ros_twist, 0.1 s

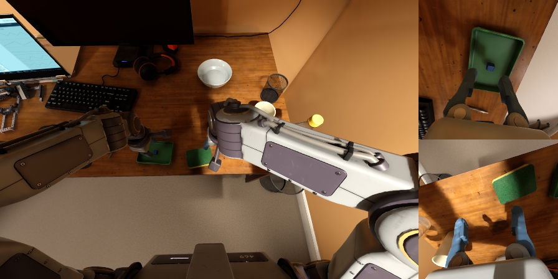R 366 -38 875, 0 0 -100, 0 100 0, 72. L 385 204 813, 1 0 -100, -99 13 -1, 36. Base. Camera 216 -1 1312, 36 -1 -93, -2 -100 0

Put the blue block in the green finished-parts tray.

right_twist: {linear: {x: 0.000, y: 0.000, z: 0.000}, angular: {x: 0.00, y: 0.00, z: 0.00}}
right_gripper: {position: 0.072}
left_twist: {linear: {x: 0.004, y: -0.002, z: 0.124}, angular: {x: 0.00, y: 0.00, z: 0.00}}
left_gripper: {position: 0.054}
cmd_vel: {linear: {x: 0.000, y: 0.000}, angular: {z: 0.00}}
